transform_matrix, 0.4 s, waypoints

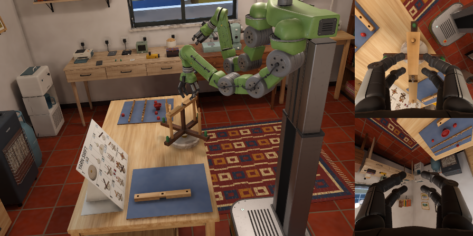R 355 -648 471, 54 -47 -70, 65 76 0, 30, tips 18 -23 146, 18 23 146, -18 23 147, -18 -23 147. L 455 -231 273, 2 -1 -100, -77 64 -2, 36, tips 19 26 146, 18 -26 146, -18 -26 146, -18 26 147. Base. Camera 530 1345 1032, 0 -87 -50, -100 4 -7
right matrix: -0.528 0.655 0.541 0.355 0.457 0.756 -0.470 -0.648 -0.716 -0.001 -0.698 0.471; gripper: 0.030; thumb: 0.018 -0.023 0.146; index: 0.018 0.023 0.146; middle: -0.018 0.023 0.147; ring: -0.018 -0.023 0.147
left matrix: -0.642 -0.766 0.017 0.455 -0.766 0.642 -0.010 -0.231 -0.003 -0.019 -1.000 0.273; gripper: 0.036; thumb: 0.019 0.026 0.146; index: 0.018 -0.026 0.146; middle: -0.018 -0.026 0.146; ring: -0.018 0.026 0.147
base: 0.000 0.000 0.000

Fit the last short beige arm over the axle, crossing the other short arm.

right matrix: -0.528 0.655 0.541 0.355 0.457 0.756 -0.470 -0.647 -0.716 -0.001 -0.698 0.472; middle: -0.018 0.022 0.146
left matrix: -0.786 -0.616 0.053 0.476 -0.618 0.784 -0.055 -0.152 -0.008 -0.076 -0.997 0.289; gripper: 0.037; middle: -0.018 -0.026 0.147; ring: -0.018 0.026 0.146
